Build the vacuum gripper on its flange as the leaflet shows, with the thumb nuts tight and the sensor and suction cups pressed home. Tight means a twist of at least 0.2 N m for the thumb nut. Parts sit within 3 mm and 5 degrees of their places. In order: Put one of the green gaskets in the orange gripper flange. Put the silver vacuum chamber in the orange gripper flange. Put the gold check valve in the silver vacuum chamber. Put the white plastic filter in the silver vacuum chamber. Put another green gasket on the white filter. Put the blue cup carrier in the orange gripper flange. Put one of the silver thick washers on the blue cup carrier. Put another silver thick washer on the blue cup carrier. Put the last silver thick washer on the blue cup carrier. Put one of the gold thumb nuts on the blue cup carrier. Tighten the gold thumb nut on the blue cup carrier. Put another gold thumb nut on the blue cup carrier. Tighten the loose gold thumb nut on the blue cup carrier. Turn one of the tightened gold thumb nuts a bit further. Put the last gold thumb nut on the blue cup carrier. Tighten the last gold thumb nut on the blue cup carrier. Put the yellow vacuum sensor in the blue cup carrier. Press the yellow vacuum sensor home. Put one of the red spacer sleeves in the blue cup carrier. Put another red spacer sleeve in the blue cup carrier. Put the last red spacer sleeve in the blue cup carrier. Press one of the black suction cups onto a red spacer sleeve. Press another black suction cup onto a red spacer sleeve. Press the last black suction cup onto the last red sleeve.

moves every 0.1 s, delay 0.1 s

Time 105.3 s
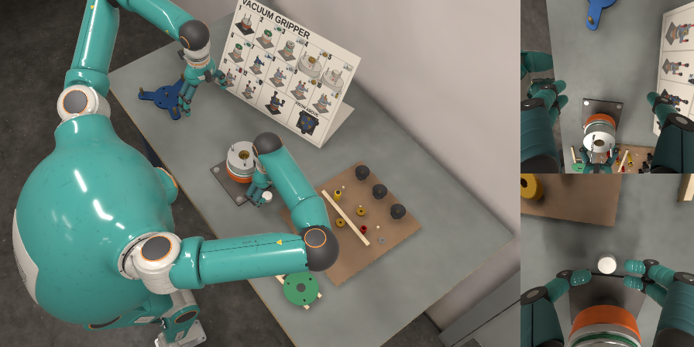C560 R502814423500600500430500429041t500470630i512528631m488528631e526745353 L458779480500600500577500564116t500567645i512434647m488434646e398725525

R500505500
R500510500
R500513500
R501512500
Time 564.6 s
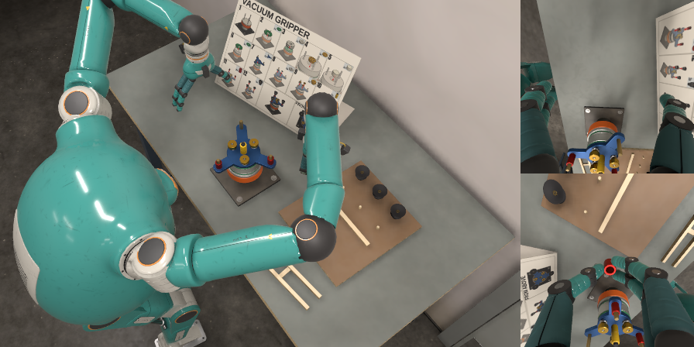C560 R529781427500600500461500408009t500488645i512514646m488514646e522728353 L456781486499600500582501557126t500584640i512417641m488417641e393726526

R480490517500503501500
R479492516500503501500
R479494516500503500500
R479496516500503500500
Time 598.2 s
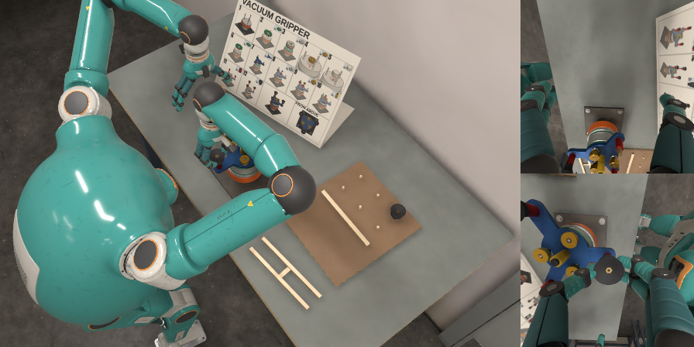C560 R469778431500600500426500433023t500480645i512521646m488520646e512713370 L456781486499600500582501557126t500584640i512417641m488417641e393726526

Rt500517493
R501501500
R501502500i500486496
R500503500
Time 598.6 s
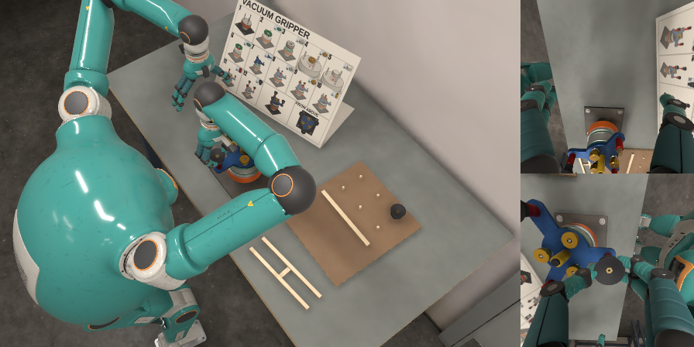C560 R469778431500600500426500433021t500481644i512520646m488519646e512713370 L456781486499600500582501557126t500584640i512417641m488417641e393726526

R500504500
R500504500
R501505500
R501506499
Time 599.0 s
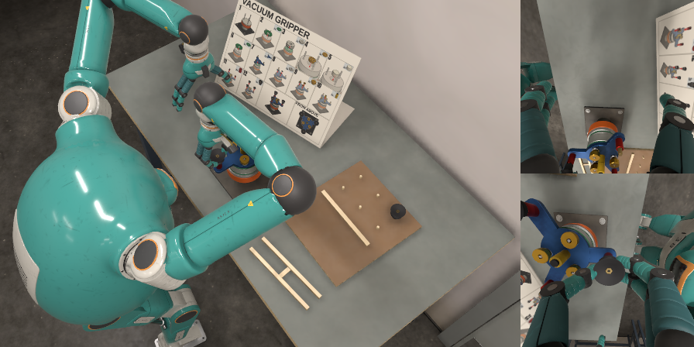C560 R469778431500600501426500433020t500481644i512520646m488518645e512714370 L456781486499600500582501557126t500584640i512417641m488417641e393726526

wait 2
R500505499
hold
Rt500514495i500488496m500489497
R500502499t500512496i500490497m500491498
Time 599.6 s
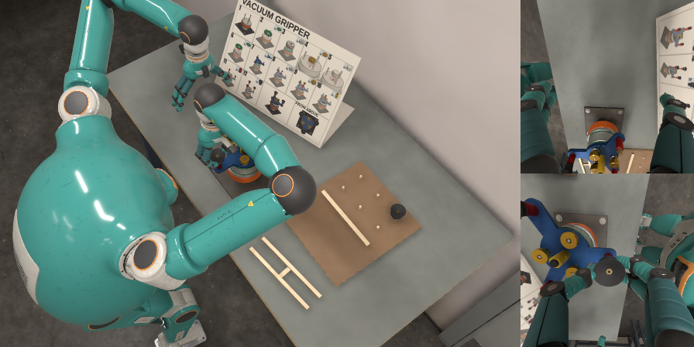C560 R469779431500600501426500433020t500482644i512519646m488518645e513714370 L456781486499600500582501557126t500584640i512417641m488417641e393726526

R500500499t500510497i500492498m500492498
R501499499t500509497i500493498m500493498
R501498499t500509497m500494498
R501497500t500508498i500494498
Rm500495499
Rt500507498
R500497499
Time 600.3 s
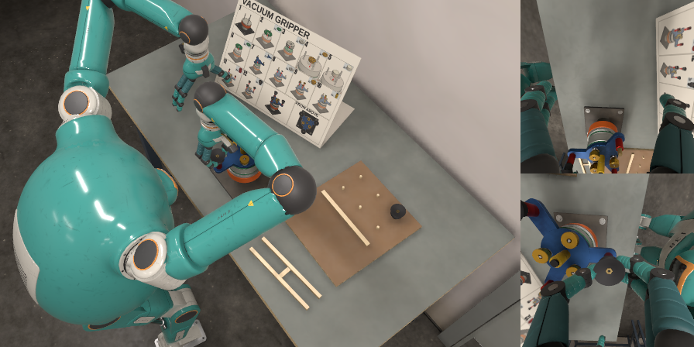C560 R469778431500600500426500433021t500481645i512520646m488519646e512714370 L456781486499600500582501557126t500584640i512417641m488417641e393726526

Rm500494498
hold
Rt500505498i500495498m500496498
R500499500t500502500i500498500m500499500
Rt500499500i500501500m500501500
Rt500498500i500502500m500502500
Rt500497500i500503500m500503500
R500497500t500496500i500504500m500504500
R500494500t500488500i500512500m500513500
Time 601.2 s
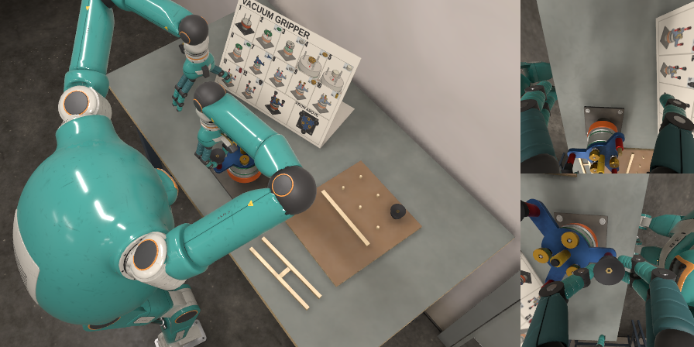C560 R469778431500600500426500433027t500478645i512523647m488521647e512714370 L456781486499600500582501557126t500584640i512417641m488417641e393726526

R500490500t500488500
R502486499i500508500e497492495
R512481496
R523480492
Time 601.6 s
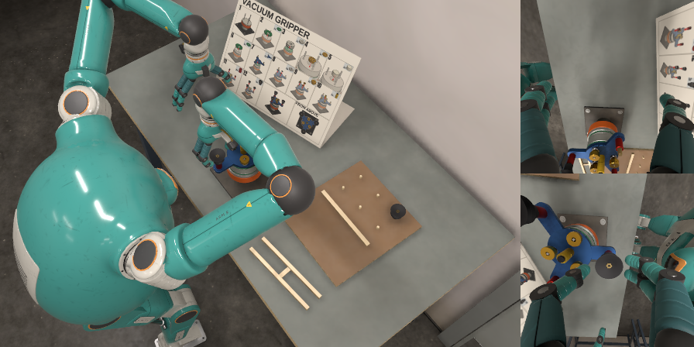C560 R470773431500600501426500433050t500466645i512533647m488533647e512712369 L456781486499600500582501557126t500584640i512417641m488417641e393726526

R533488488500501500500
R540495486
R543499485500501500500
R543500484
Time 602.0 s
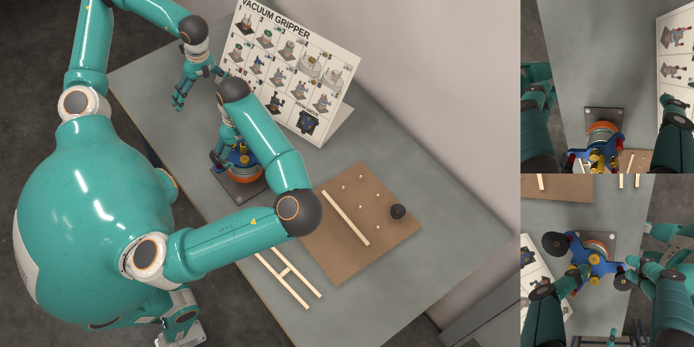C560 R485768426499600501425500434051t500465645i512534647m488534647e514713358 L456781486499600499582501557126t500584640i512417641m488417641e393726526

R544500484499501500500
R544501486
R544503488500502499500e503507480
R545506490
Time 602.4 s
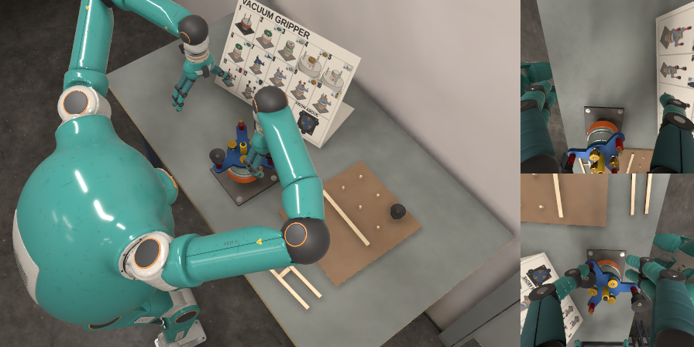C560 R502768420499600500424499435051t500465645i512534647m488534647e518718347 L456781486499600500582501557126t500584640i512417641m488417641e393726526

R544509493
R544513495500501499500
R544513496
R544513496501501498500
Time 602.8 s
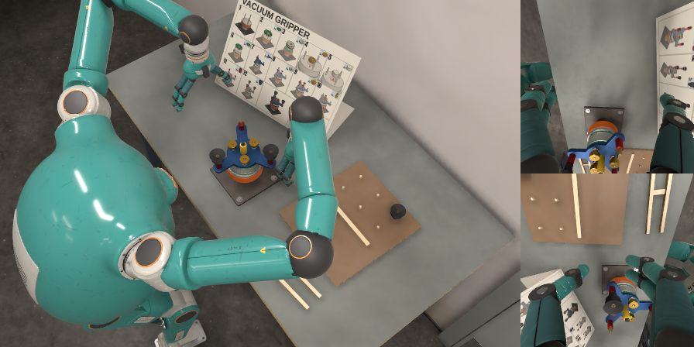C560 R523773416500600501423500436051t500465645i512534647m488534647e519722341 L456781486499600500582501557126t500584640i512417641m488417641e393726526

R543513496
R544514497501502499500
R544514497
R544514496500501499500e503507507
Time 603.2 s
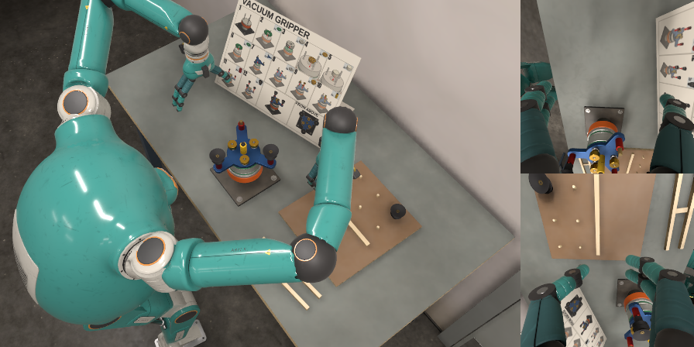C560 R540778414501600502422502438051t500465645i512534647m488534647e521727341 L456781486499600500582501557126t500584640i512417641m488417641e393726526

R543513496500501498500 Le500503501
R542513496501501498500
R543515495
R544512496501501498500
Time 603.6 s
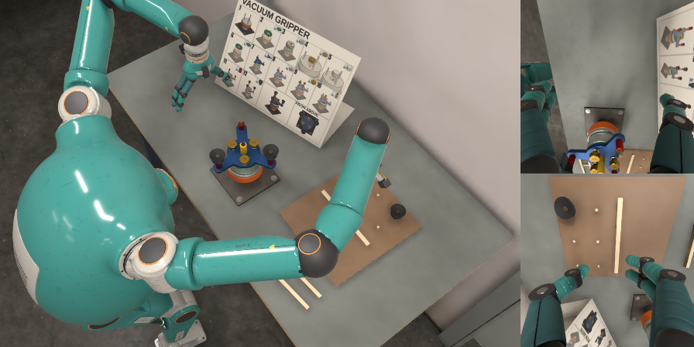C560 R561784412502600502421503439051t500465645i512534647m488534647e523732345 L456781486499600500582501557126t500584640i512417641m488417641e394727526

R543514496
R543514496501502499500
R540514496
R536515497500501498500
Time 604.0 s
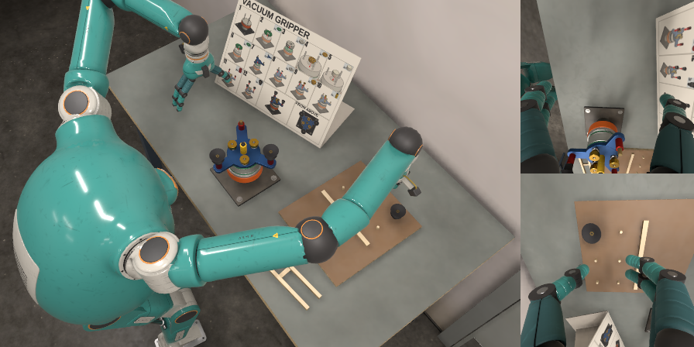C560 R580790410502600503420504441051t500465645i512534647m488534647e525738355 L456781486499600500582501557126t500584640i512417641m488417641e393726526

R528521497
R519533496
R510535496
R504522498
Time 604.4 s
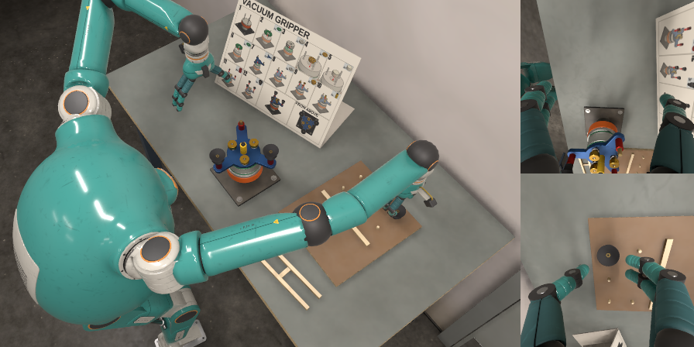C560 R590802408503600503419505441051t500465645i512534647m488534647e524746367 L456781486499600500582501557126t500584640i512417641m488417641e393726526

R501509500
hold
hold
hold
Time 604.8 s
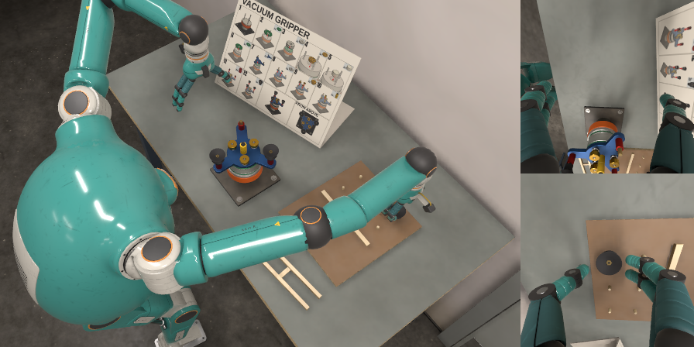C560 R591806408504600503419505441051t500465645i512534647m488534647e525749367 L456781486499600500582501557126t500584640i512417641m488417641e393726526

R501504500
R500509500
R500511500
R500510500
R500509500
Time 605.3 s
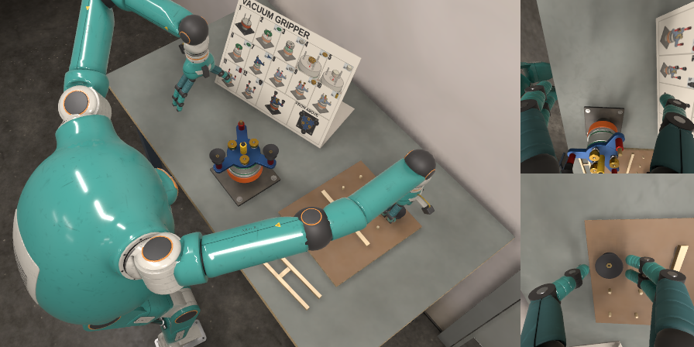C560 R591808408504600503419505441051t500465645i512534647m488534647e525750366 L456781486499600500582501557126t500584640i512417641m488417641e393726526

R500507500
hold
hold
hold
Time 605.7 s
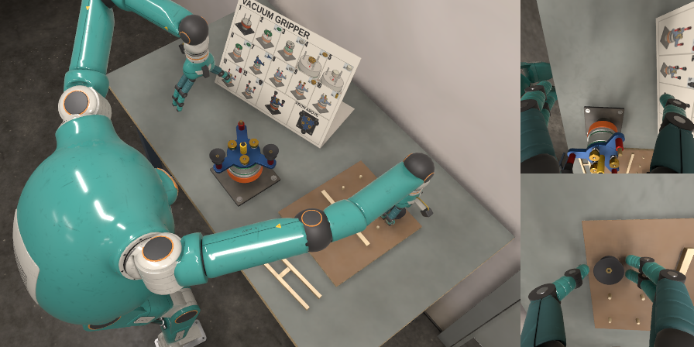C560 R591811408504600503419505441051t500465645i512534647m488534647e525752366 L456781486499600500582501557126t500584640i512417641m488417641e393726526

Rt500505500i500495500m500495500
hold
Rt500505500i500495500m500495500
Rt500505500i500495500m500495500
Rt500505500i500495500m500495500
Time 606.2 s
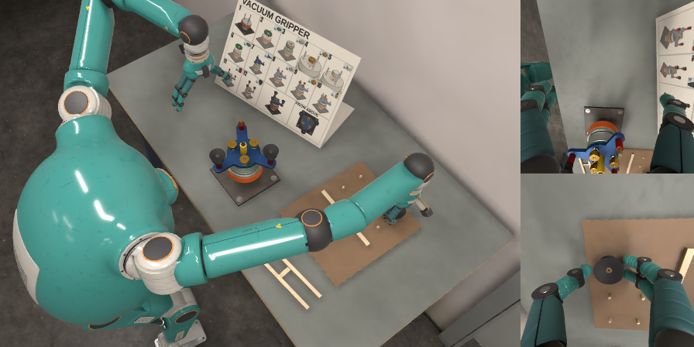C560 R591811408504600503419505441043t500470645i512530647m488530647e525752366 L456781486499600500582501557126t500584640i512417641m488417641e393726526

Rt500505500i500495500m500495500
Rt500505500i500495500m500495500
Rt500501500i500494500m500498500
Rt500501500i500498500
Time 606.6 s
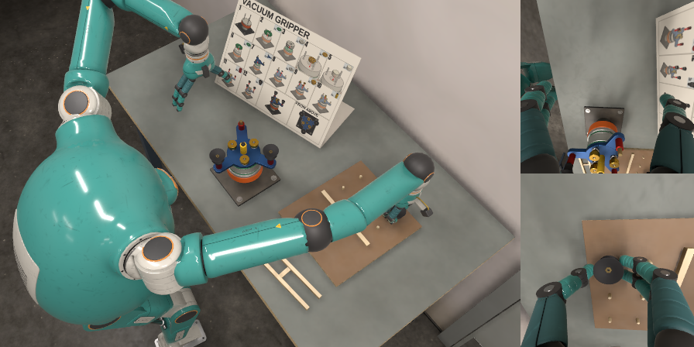C560 R591811408504600503419505441033t500474646i512524647m488525647e525752366 L456781486499600500582501557126t500584640i512417641m488417641e393726526

Rt500505499i500497499m500496499
Rt500507498
Rt500506498
Ri500496499m500496499
Rt500505499i500495499m500495499
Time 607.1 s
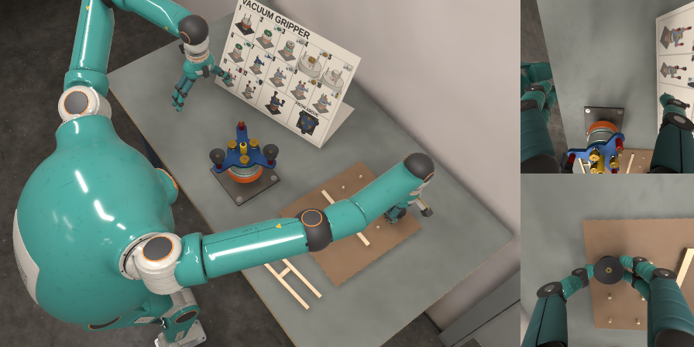C560 R591811408504600503419505441032t500475645i512524647m488525647e525752366 L456781486499600500582501557126t500584640i512417641m488417641e393726526

hold
hold
Rt500506499
hold
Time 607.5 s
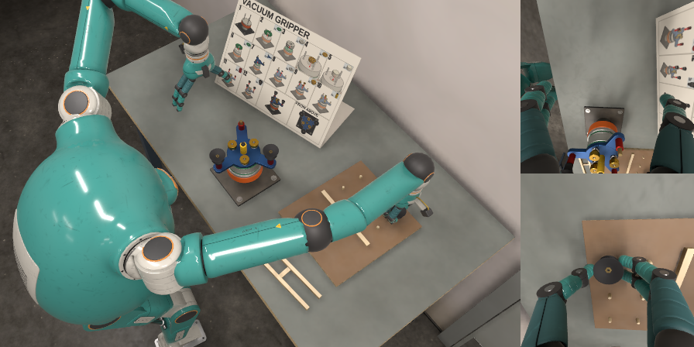C560 R591811408504600503419505441032t500475646i512524647m488524647e525752366 L456781486499600500582501557126t500584640i512417641m488417641e393726526

hold
R500498500t500506498
R500496500
R500494500t500507498i500495499m500495499
R500493500
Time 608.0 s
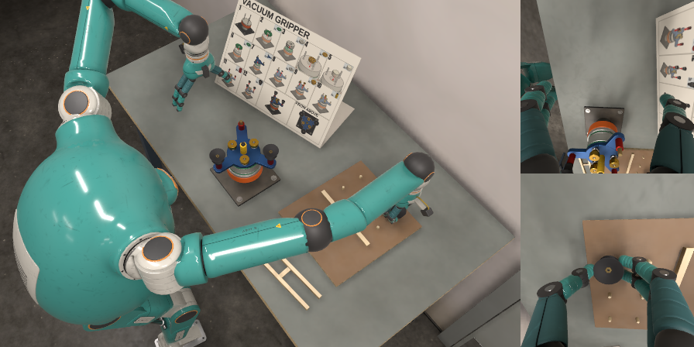C560 R591811408504600503419505441032t500475646i512524647m488524647e525751366 L456781486499600500582501557126t500584640i512417641m488417641e393726526

R500492500
R499491500i500494498
R493486502m500494498
R486480505
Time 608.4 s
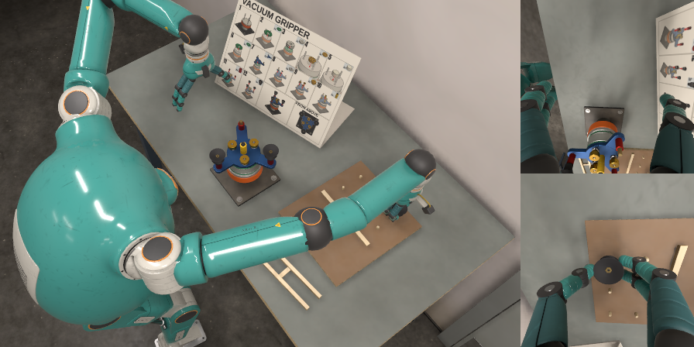C560 R591807408504600503419505441032t500475645i512524647m488525647e525750366 L456781486499600500582501557126t500584640i512417641m488417641e393726526

R482479507
R479482510500499501500
R478484511e499485489
R478485512500499500500
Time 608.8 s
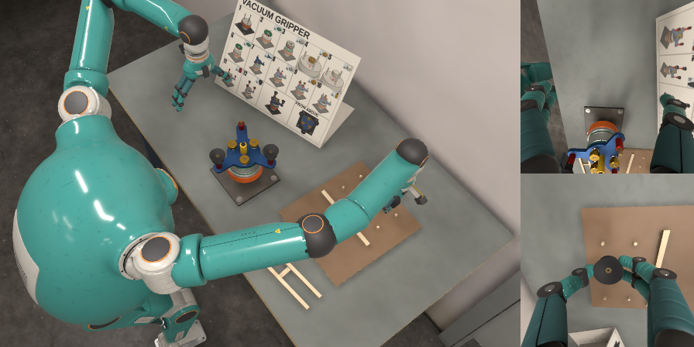C560 R583799411504600503420505440031t500475646i512524647m488524646e525743359 L456781486499600500582501557126t500584640i512417641m488417641e393726526

R478485511500499500500
R478482512501498500500
R477485511
R477485511500499501500
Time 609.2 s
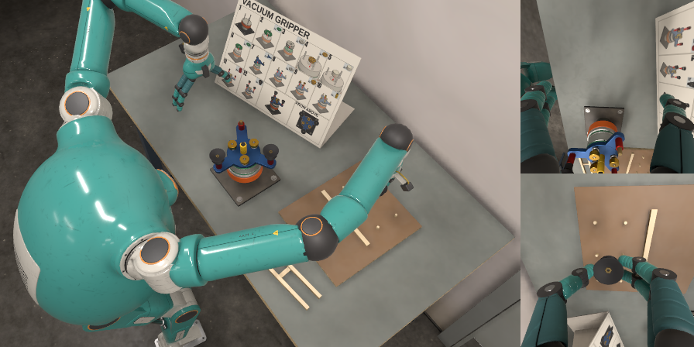C560 R574792416505600504421506439031t500475646i512523647m488524646e525738356 L456781486499600500582501557126t500584640i512417641m488417641e394727526

R478485512500499501500
R478484512
R478484511500499500500
R478484511500498500500
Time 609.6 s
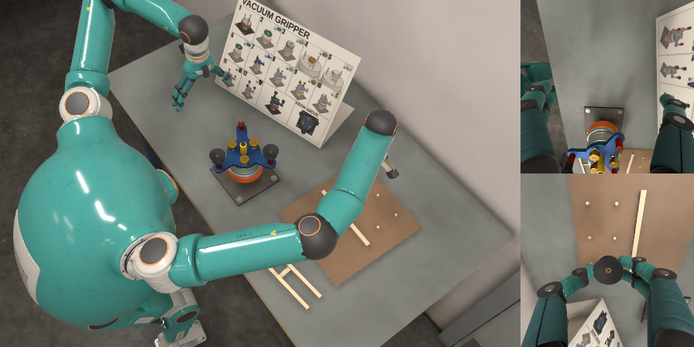C560 R566787421504600504422505438031t500475646i512523647m488524646e524734355 L456781486499600500582501557126t500584640i512417641m488417641e394727526

R478486511
R477485511500499501500
R477485511500499501500
R479486510
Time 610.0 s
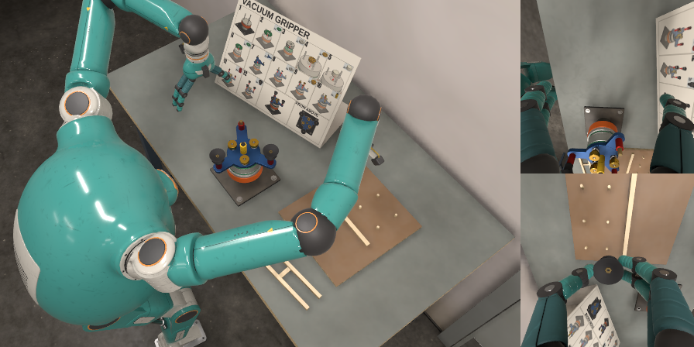C560 R555779426504600504423505436031t500475646i512523647m488524646e522730356 L456781486499600500582501557126t500584640i512417641m488417641e394727526

R487491506
hold
R500500500
hold
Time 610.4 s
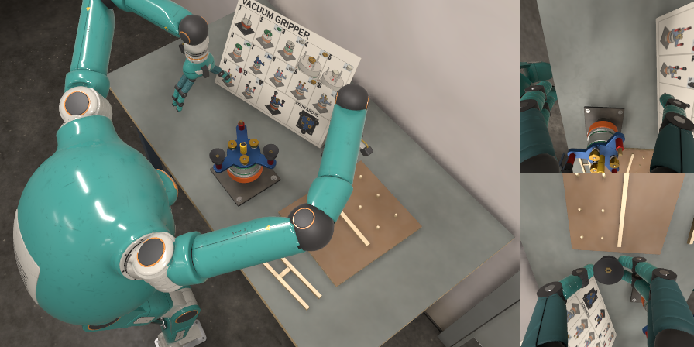C560 R549775429504600504423505436031t500475646i512523647m488524646e521727357 L456781486499600500582501557126t500584640i512417641m488417641e394727526

R499500501
R493499503500499500500
R487497507
R481495511
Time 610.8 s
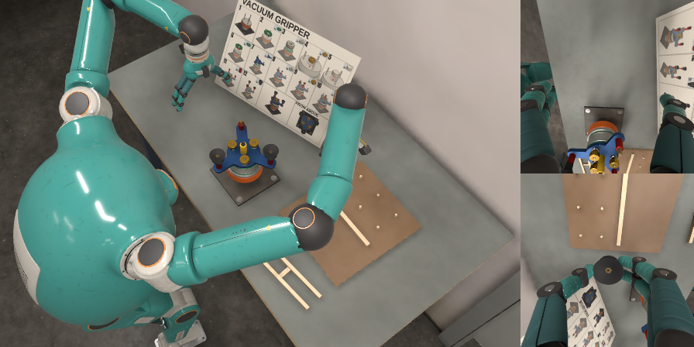C560 R548775429503600504424505436031t500475646i512523647m488524646e521727357 L456781486499600500582501557126t500584640i512417641m488417641e394727526

R477495513500499500500
R474495514
R474494514500499500500
R475493514
